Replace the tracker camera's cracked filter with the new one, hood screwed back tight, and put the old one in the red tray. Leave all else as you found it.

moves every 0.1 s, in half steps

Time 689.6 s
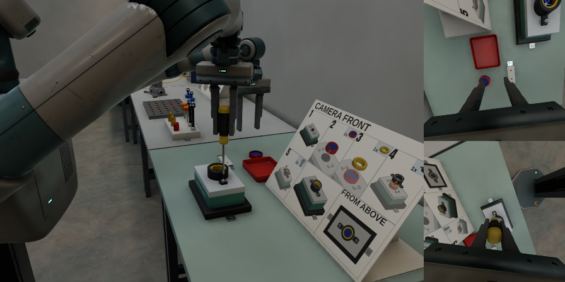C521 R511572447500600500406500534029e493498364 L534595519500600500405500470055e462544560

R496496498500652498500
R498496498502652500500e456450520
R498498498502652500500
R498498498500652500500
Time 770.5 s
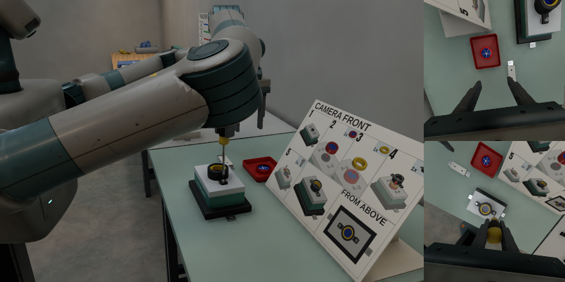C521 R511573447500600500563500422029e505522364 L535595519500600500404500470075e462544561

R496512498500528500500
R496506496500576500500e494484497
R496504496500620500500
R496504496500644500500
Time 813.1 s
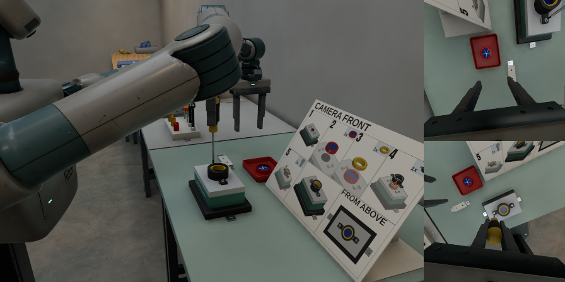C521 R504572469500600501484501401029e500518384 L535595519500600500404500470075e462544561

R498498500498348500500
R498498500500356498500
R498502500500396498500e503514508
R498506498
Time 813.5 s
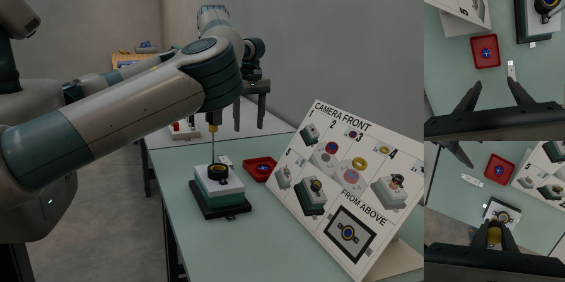C521 R504572469500600500560500420029e501523386 L535595519500600500404500470075e462544561

R496510498500480500500
R496512498500504500500
R496510496500546500500
R498506496500592500500e494482497
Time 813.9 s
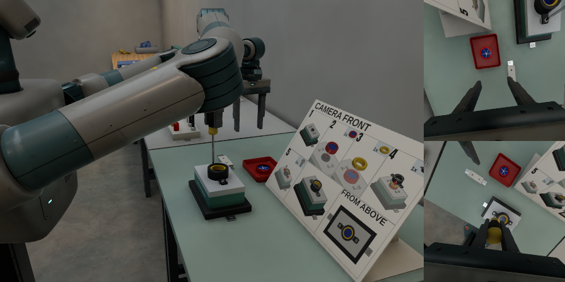C521 R504574469500600500562500422029e501523385 L535595519500600500404500470075e462544561

R496502496500628500500
R496502498500642500500
R496502498500648500500
R496502498500652502500e484466501
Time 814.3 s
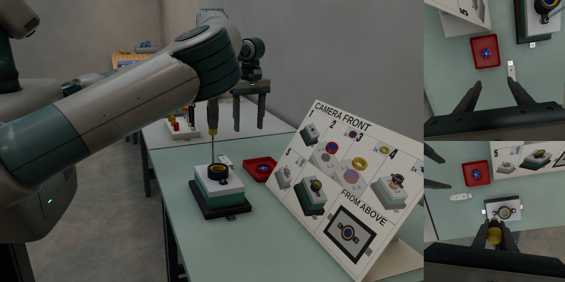C521 R504574469500600500491500400029e499517384 L534595519500600500404500470075e462544561

R496504498500654500500
R496504500500656500500
R496504500500656500500
R498504500500656500500
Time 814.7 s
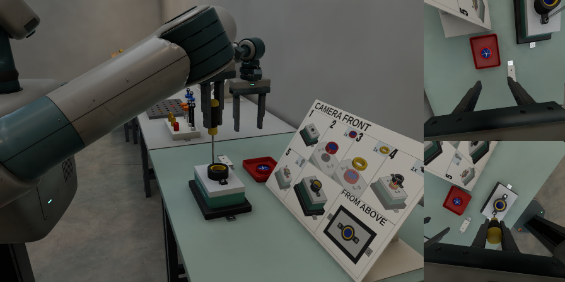C521 R504574469500600500418500443029e496510384 L534595519500600500404500470075e462544561

R498504498500656500500e473458506
R498504498500654500500
R498504498500618500500
R498504498500572498500
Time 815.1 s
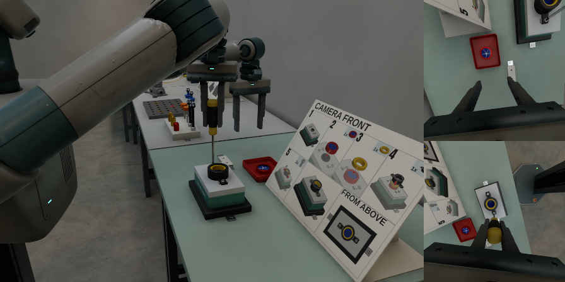C521 R504574469500600500401500515029e492503384 L534595519500600500404500470075e462544561

hold
hold
hold
hold
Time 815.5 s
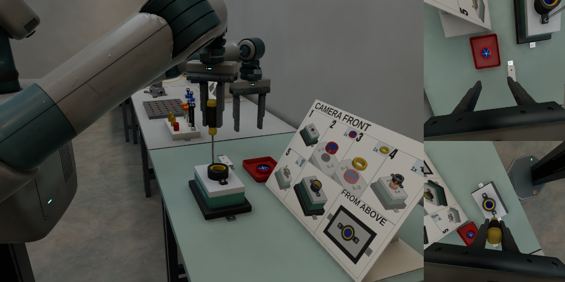C521 R504574469500600500406500533029e491502384 L534595519500600500405500470075e462544561

R498502498500502500500 L493490485498486504480
R498498498500496500500 L489482469493470509500
R500488496502486496500 L479466440486442519500e528484476
R501474492507472491500 L471454417483418529500e531474471
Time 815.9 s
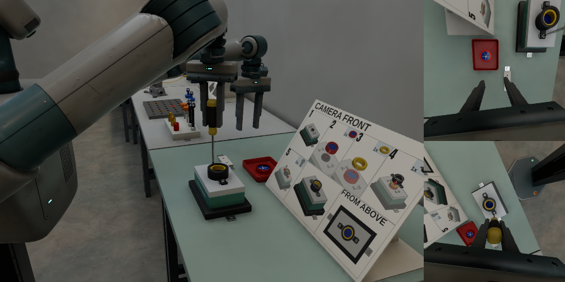C521 R504574469501600501404500529029e491502384 L533592514494600495413492452055e464543559

R506458480516448477500 L465442398483400537500
R507450468524426462500 L462434388484390545500
R509452451527406446500 L460430384489388551500
R510460439526396436500 L461430382493388558500e536468459
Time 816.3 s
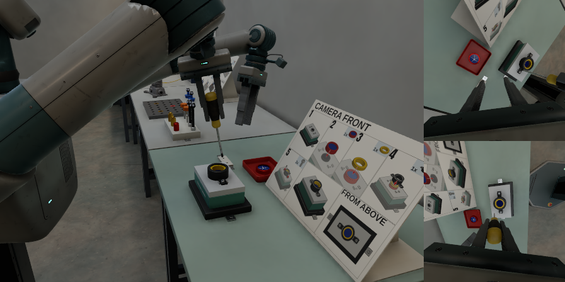C521 R506567464520596517403522489029e491498370 L527582496478595478461470413055e469538553

R510476433521396428500 L460430384498390564500
R508490436515404425500e506510348 L460430384502392568500
R503504450510424437500e505516382 L460428386507396575500
R499510466504444452500 L462430388509402577500
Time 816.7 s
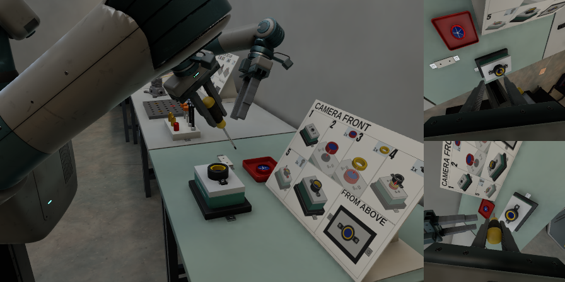C521 R507565454541581542437559449029e492498345 L520570477462583460531471409055e474533547

R498508482500468474500 L462440392513414576500
L461456400512426567500
R498500496500496496500 L458486412509448551500e509492487
L456510428505468533500
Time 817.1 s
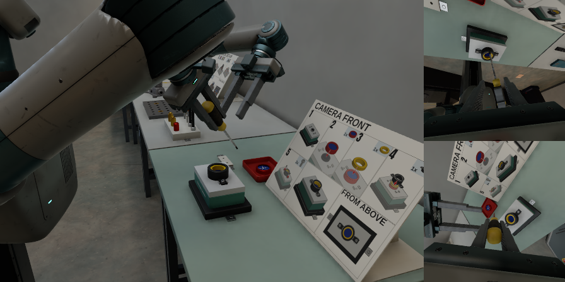C521 R507566453543578546447563443029e492499339 L515564462452572449568494427055e477529543

L457530442503484516500
L462536456
L472530471500498502500
L484520482
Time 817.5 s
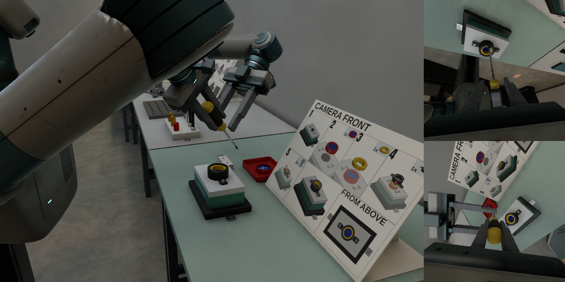C521 R507566453543577546448564443029e492499339 L509570454451569447573500432055e476531544

hold
hold
hold
hold
L496498498500500500460
